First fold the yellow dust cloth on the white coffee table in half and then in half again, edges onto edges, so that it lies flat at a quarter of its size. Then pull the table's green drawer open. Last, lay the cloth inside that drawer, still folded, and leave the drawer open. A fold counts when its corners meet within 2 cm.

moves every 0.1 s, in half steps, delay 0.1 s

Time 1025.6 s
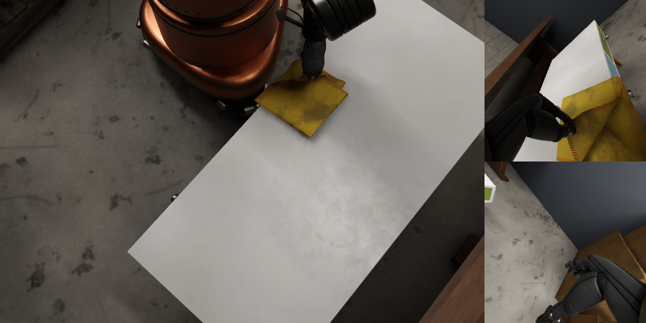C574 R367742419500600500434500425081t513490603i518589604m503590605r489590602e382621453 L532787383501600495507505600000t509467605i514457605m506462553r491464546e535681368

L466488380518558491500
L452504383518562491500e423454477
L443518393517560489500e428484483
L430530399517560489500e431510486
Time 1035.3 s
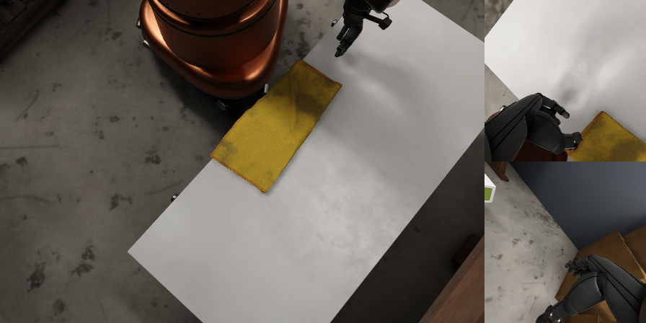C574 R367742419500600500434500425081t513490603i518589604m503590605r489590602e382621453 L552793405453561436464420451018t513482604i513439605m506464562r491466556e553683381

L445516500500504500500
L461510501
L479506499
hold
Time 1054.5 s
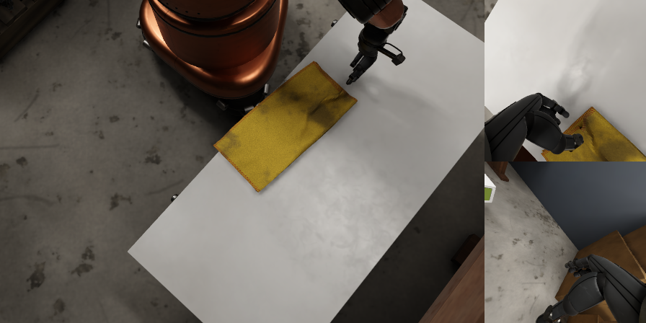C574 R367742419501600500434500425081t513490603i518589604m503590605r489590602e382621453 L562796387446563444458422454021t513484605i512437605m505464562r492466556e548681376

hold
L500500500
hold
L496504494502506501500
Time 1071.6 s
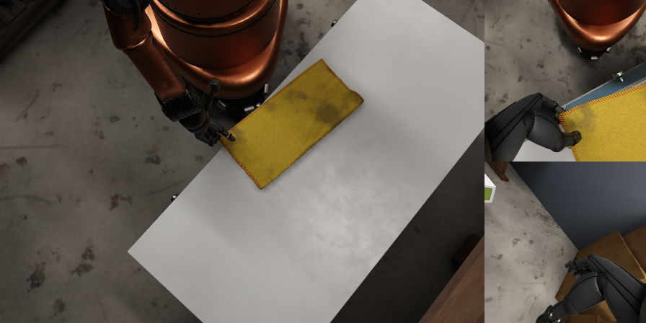C574 R367742419500600500434500425081t513490603i518589604m503590605r489590602e382621453 L482802350577558473555419480013t513478604i513443605m506463562r492466555e442686383

L497504501t500496500i500504500
L497502501t500496500i500504500
L497502501t500496500i500504500
L497504503t500496500i501504500
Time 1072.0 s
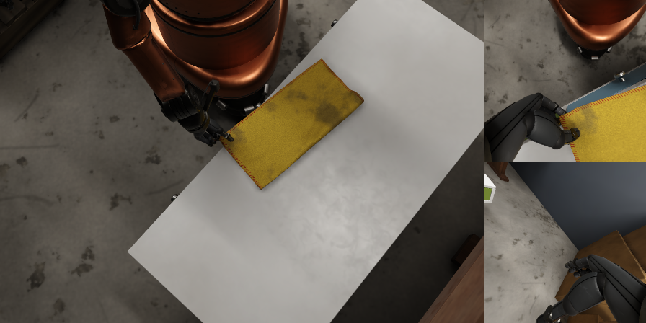C574 R367742419500600500434500425081t513490603i518589604m503590605r489590602e382621453 L481803350577558473555419481007t513474604i513447605m506463562r492466555e441687384

L497504503t500496500i501504500
L497502501t500496500i501504500
L497502501t500496500i500504500
L497502501t500496500i500504500
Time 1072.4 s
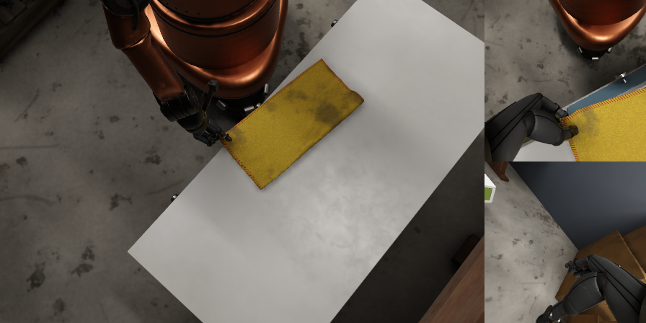C574 R367742419500600500434500425081t513490603i518589604m503590605r489590602e382621453 L480804350577558473555419480000t513470604i514452605m506463562r492466555e441688385

Lt500496500i500504500
Lt500495500i501505500
Lt500495500i501505499
Lt500493499i501506498
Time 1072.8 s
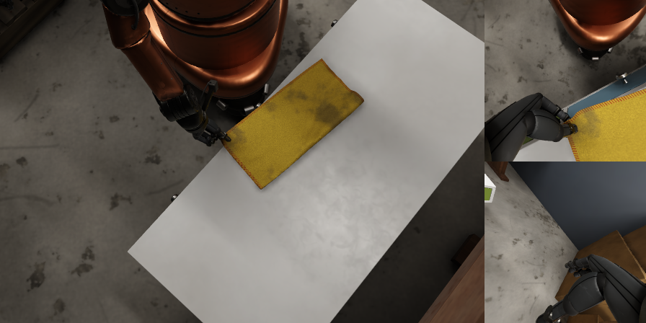C574 R367742419500600500434500425081t513490603i518589604m503590605r489590602e382621453 L480804351577558473555419480000t513467606i514455606m506463562r492466555e441688385

Lt500492499i501507498
Lt500491497i501508498
Lt502483493i503516493m500500498r500500498e495504507
Lt503473489i505526488m500500497e487512519
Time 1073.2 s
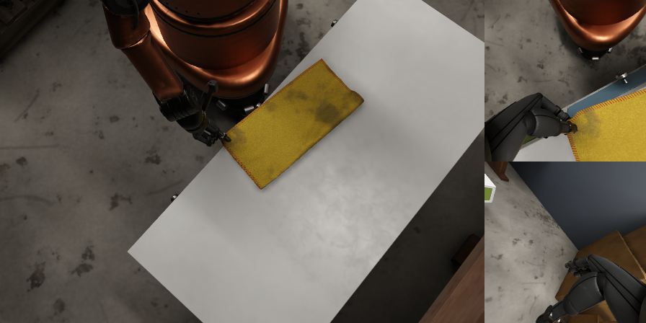C574 R367742419500600500434500425081t513490603i518589604m503590605r489590602e382621453 L480804351577558473555419480000t512466606i514455606m506463562r492466555e440689386

Lt503472489i505526488r500500498e486516523
Lm500500497r500500498e484518526
L511492498499490508500r500500498e505494491
L530484494500478519500m500500497r500500498e544456437
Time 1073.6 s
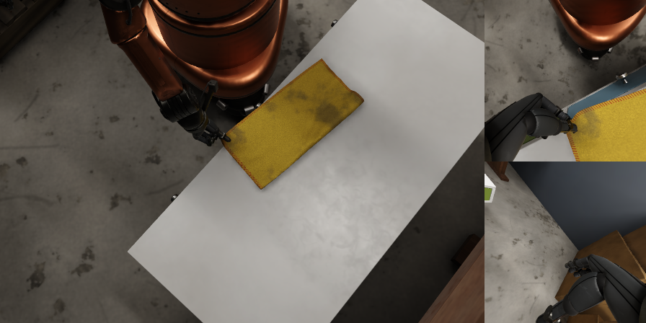C574 R367742420501600500434500425081t513490603i518589604m503590605r489590602e382621453 L481803350576560475557420482000t512466606i514455606m506463558r492466552e438691388

L550478490499466532500r500500498e582434402
L565472489499458540500m500500497r500500498e600440404
L574466488497452544500r500500498e604450422
R500498500 L577464485498450548500m500500498r500499498e618462431
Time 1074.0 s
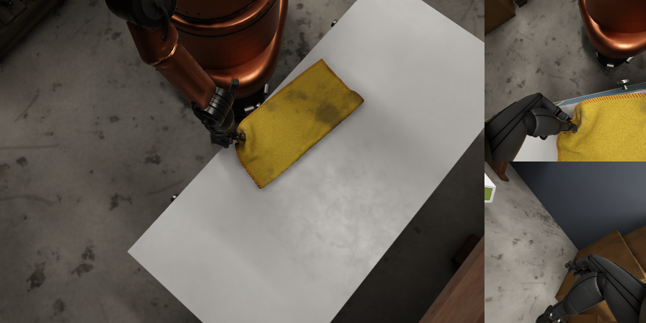C574 R367742419500600500434500425081t513490603i518589604m503590605r489590602e382621453 L494798349561579496579439505000t512466606i514455606m506463555r492466549e458678369

L581470488498450548500m500500498r500499498e626476443
L582476497498448548500m500499498e634488456
L590488509492444542500r500499499e633504471
L603508522485442531500
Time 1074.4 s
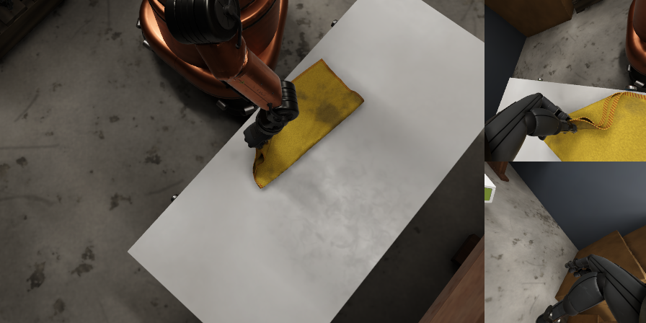C574 R367742419500600500434500425081t513490603i518589604m503590605r489590602e383621453 L511794349528595511586470541000t512466606i514456606m506462553r492465547e487675359

L608522536479438522500
L610530550479436518500
L599526569479436516500e612554525
L586518588477436517500e609550534
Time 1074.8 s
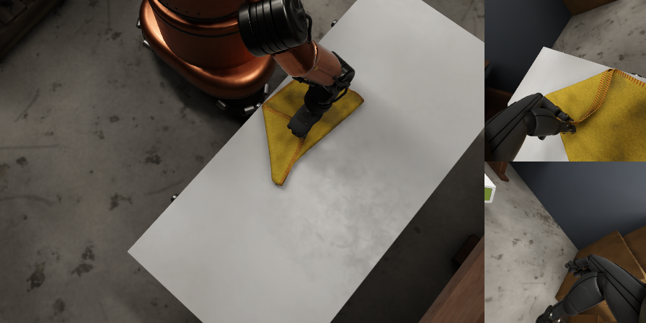C574 R367742419501600500434500425081t513490603i518589604m503590605r489590602e383621453 L531799357511599506563489577000t509465606i514456606m506462553r492464547e508682360

L570508601477438517500t506473489e607552546
L564504612479438516500
L555500615483450513500
L546500616487466506500
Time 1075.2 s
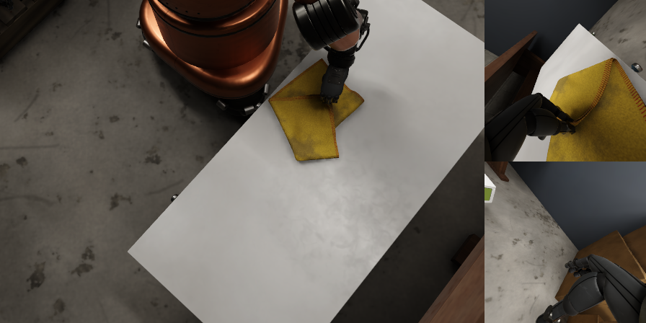C574 R367742419500600500434500425081t513490603i518589604m503590605r489590602e382621453 L546800379499600491521509597000t509465605i514456606m506462553r492464547e532693369

L518500606489480502500
L482502593489488500500
L463502570491494501500
L458500540493498502500
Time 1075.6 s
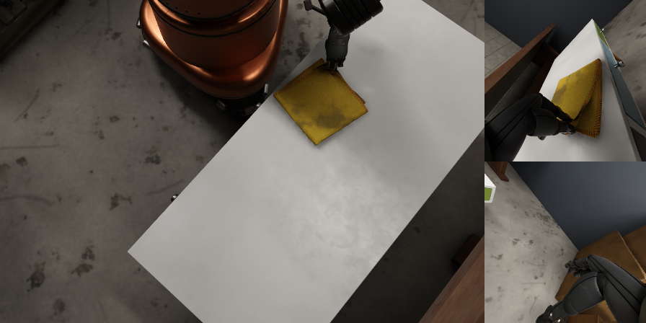C574 R367742419500600500434500425081t513490603i518589604m503590605r489590602e382621453 L547800401499598483507517598000t508465605i514456606m506462553r492464547e545703383

L471500517
hold
hold
L500500500
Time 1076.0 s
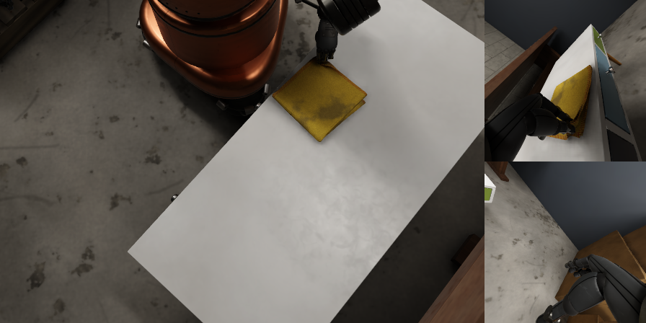C574 R367742419500600500434500425081t513490603i518589604m503590605r489590602e382621453 L542800404499598480506520598000t508465605i514456606m506462553r492464547e545707386

hold
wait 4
L501496496505514498500
L500492494510526497500
L501492492512532496500e469488468
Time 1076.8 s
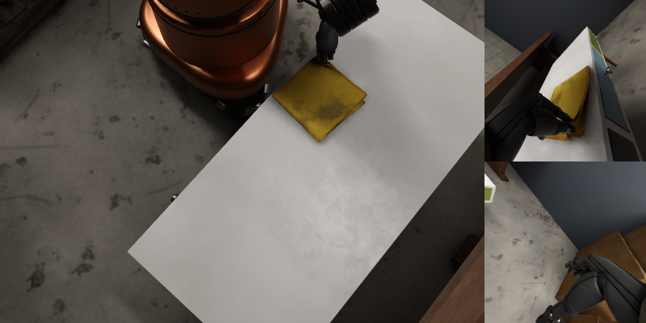C574 R367742419500600500434500425081t513490603i518589604m503590605r489590602e382621453 L542800404498598483513517598000t508465605i514456606m506462553r492464547e544707385

L501492492512532496500
L501492492514534496500
L500492494514532496500
L500494494512532496500
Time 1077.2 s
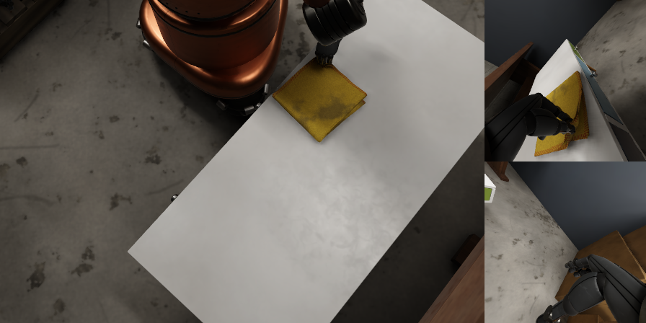C574 R367742419500600500434500425081t513490603i518589604m503590605r489590602e382621453 L542798403498600493538507592000t508465605i514456606m506462553r492464547e538704378

L500494494512530496500
L501496496508518496500
L501498498
hold
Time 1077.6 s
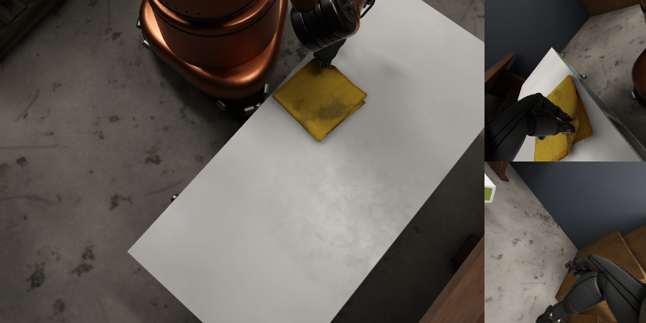C574 R367742419500600500434500425081t513490603i518589604m503590605r489590602e382621453 L543797402500600500553500585000t508465605i514456606m506462553r492464547e532701373

hold
hold
L488486479499500502500
L476470453497498501500
L468460434497496503500e464450464
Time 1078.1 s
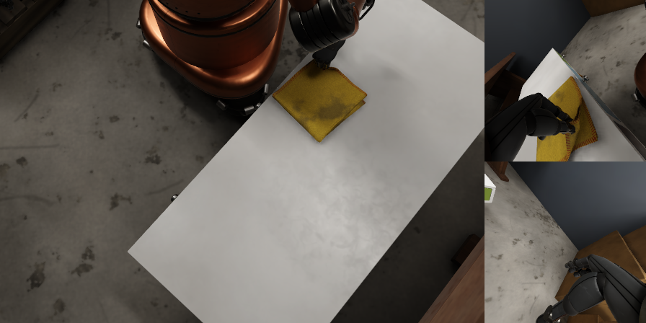C574 R368742419500600500434500425081t513490603i518589604m503590605r489590602e382621453 L541795398500600499553501585000t508465605i514456606m506462553r492464547e531700372

L463456423497496503500e456440461
L460456420495496502500e451436464
L457462419495500502500e449438469
L448480420497514501500
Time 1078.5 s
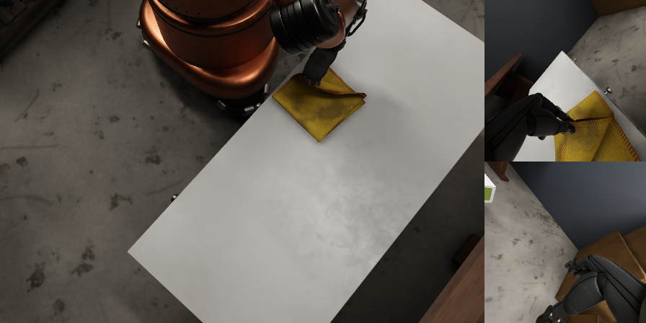C574 R367742419500600500434500425081t513490603i518589604m503590605r489590602e383621453 L533786382498600496551504586000t508465605i514456606m506462553r492464547e522687364

L439500421499530502500
L433514425499538502500
L432522427498540499500
L434526430500540500500e440506496
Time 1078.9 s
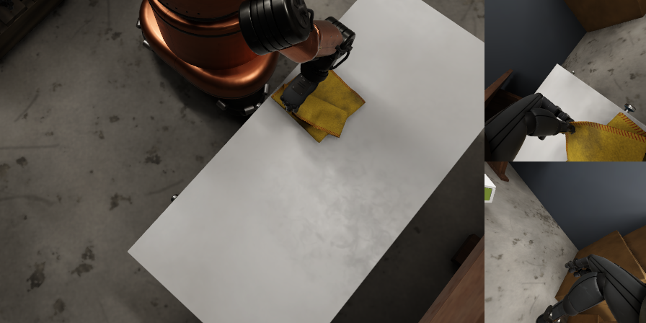C574 R367742419500600500434500425081t513490603i518589604m503590605r489590602e383621453 L517788362496600496572505570000t508465605i514456606m506462553r492464547e506679359

L434526434500540500500e443512499
L443522444500534500500e455512501
L460516458500524500500
L478508477498512499500
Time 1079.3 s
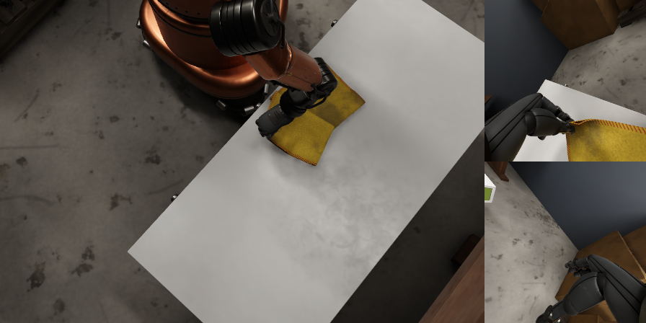C574 R367742419500600500434500425081t513490603i518589604m503590605r489590602e382621453 L506792351495600498586505551000t508465605i514457606m506462553r492464547e497681359

L494502494498504499500
hold
hold
hold
L527506507500490500500
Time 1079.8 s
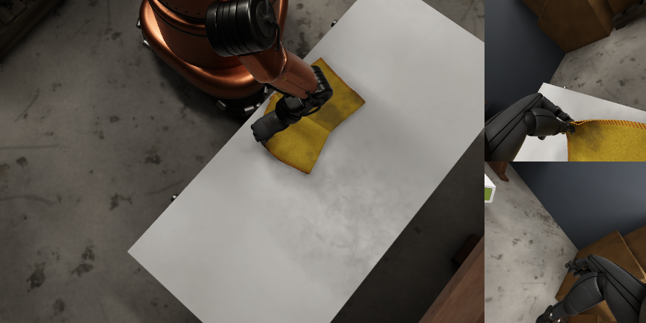C574 R367742419500600500434500425081t513490603i518589604m503590605r489590602e382621453 L504793349496600497588505548000t508465605i514457606m506462553r492464547e495682359

L556512516500480500500
L581518522500470500500
L599522531500462500500
L608522543500456500500e576536519
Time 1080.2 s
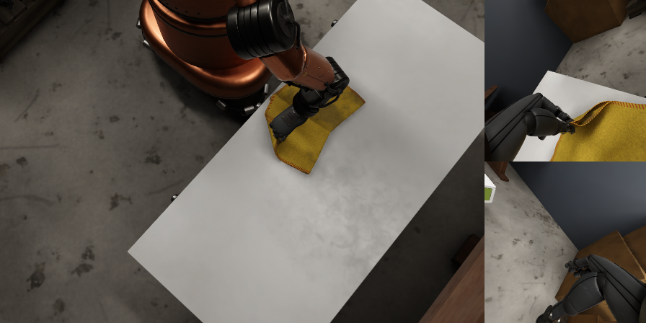C574 R367742419501600500434500425081t513490603i518589604m503590605r489590602e382621453 L518796353496600497578505563000t508465605i514457606m506462553r492464547e503685360

L606520554500454500500
L589514578500454500500
L572506597500458500500
L559502610497464501500
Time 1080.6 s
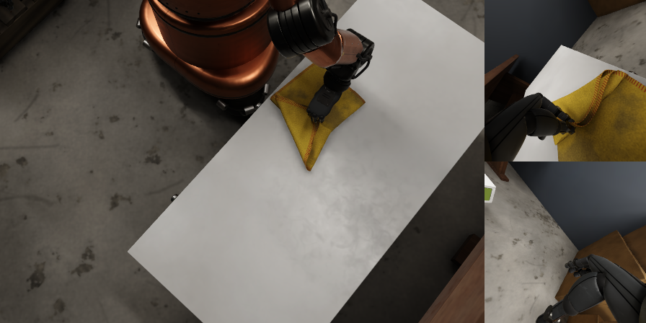C574 R367742419500600500434500425081t513490603i518589604m503590605r489590602e382621453 L539800367497600496552505585000t508465605i514457606m506462553r492464547e521692365

L547502612495474502500e564538542
L529502610495488502500e550546545
L509500601495500502500
L487500578496506501500
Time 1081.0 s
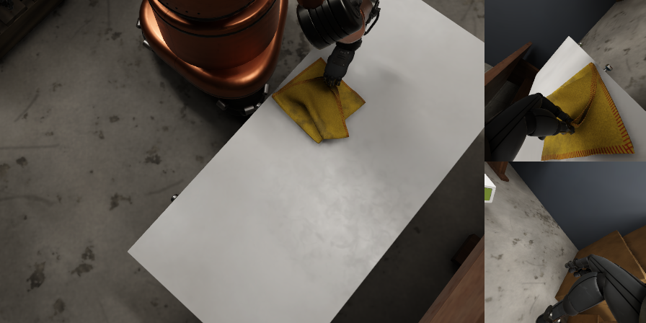C574 R367742419500600500434500425081t513490603i518589604m503590605r489590602e383621453 L547800392497600492538509592000t507464605i514457605m506462552r492464547e534700374

L475502546497508501500
L482502521
L494500506
hold
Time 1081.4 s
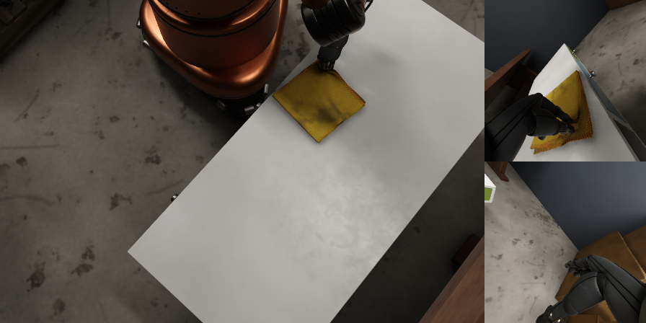C574 R367742419500600500434500425081t513490603i518589604m503590605r489590602e382621453 L544801401496599490541511590000t507464605i514457605m506462552r492464547e537705378

hold
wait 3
L500500506497496501500
L500502513495490502500
hold
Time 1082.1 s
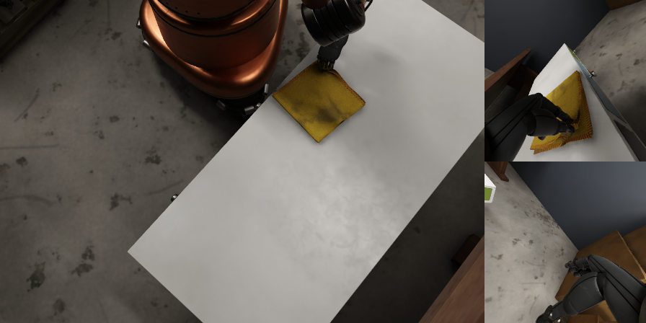C574 R367742419500600500434500425081t513490603i518589604m503590605r489590602e382621453 L544801401495599489539512591000t507464605i514457605m506462552r492464547e538706380

hold
hold
hold
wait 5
L501500504t507477491i503520490m500501501
